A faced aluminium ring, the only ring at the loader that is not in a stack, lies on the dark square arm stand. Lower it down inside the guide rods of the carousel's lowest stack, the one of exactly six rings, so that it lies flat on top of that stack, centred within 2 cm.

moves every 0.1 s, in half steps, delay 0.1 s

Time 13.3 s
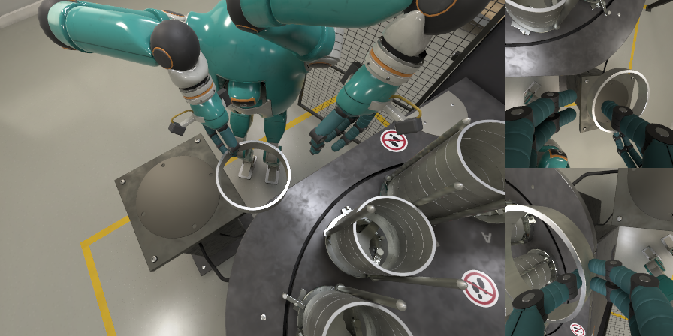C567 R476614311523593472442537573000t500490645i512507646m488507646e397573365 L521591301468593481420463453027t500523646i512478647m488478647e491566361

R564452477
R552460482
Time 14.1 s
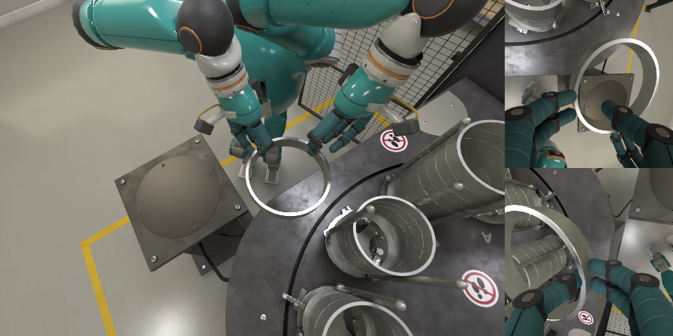C567 R490604305525593473439537570000t500490645i512507646m488507646e417571361 L520592300468593481420463452027t500523646i512478647m488478647e490566361

R500498502498500498500 L502536504500500502500
R500498500 L502546502500500504500
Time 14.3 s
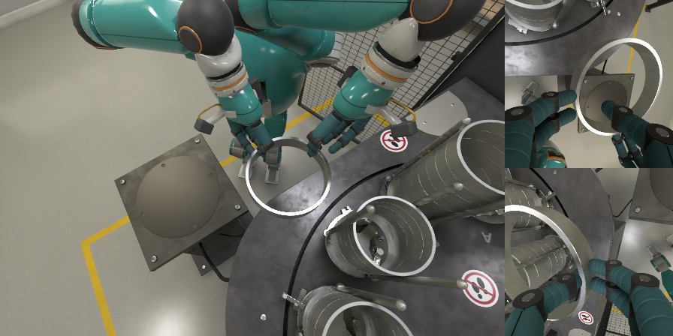C567 R490604306525593473439537570000t500490645i512507646m488507646e417571361 L520594301468593481421462452027t500523646i512478647m488478647e490567361

L502544502
L502538502
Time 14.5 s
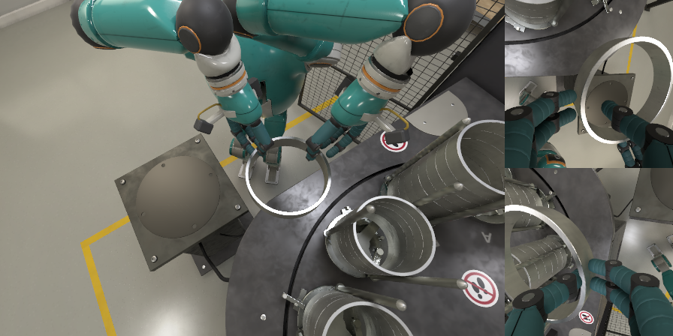C567 R490603305525593472439537570000t500490645i512507646m488507646e416571361 L520599301466592480421461452027t500523646i512478647m488478647e488569360

L500528502498500500500e492508503
Re502492506 L500514500
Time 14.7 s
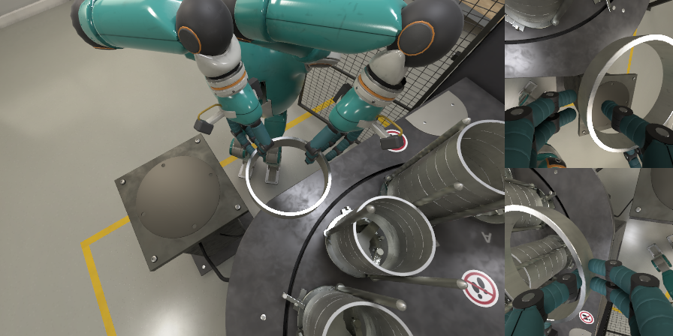C567 R490603305525593472439537570000t500490645i512507646m488507646e416571361 L520603301466592480421461452027t500523646i512478647m488478647e486570360

L500504500
hold
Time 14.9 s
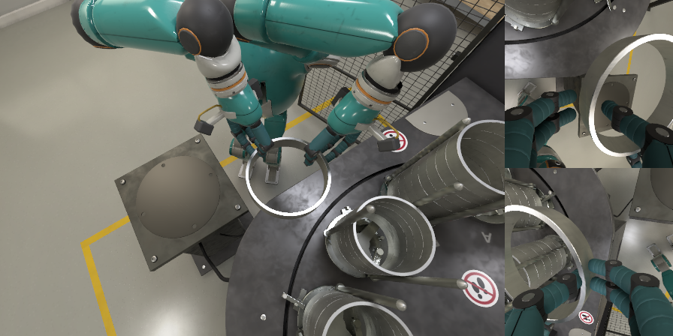C567 R490604305525593472439537570000t500490645i512507646m488507646e417571362 L520604301466592480421460453027t500523646i512478647m488478647e486571361

Ri500482491 Lt500495500i500505500m500505500
Lt500494500
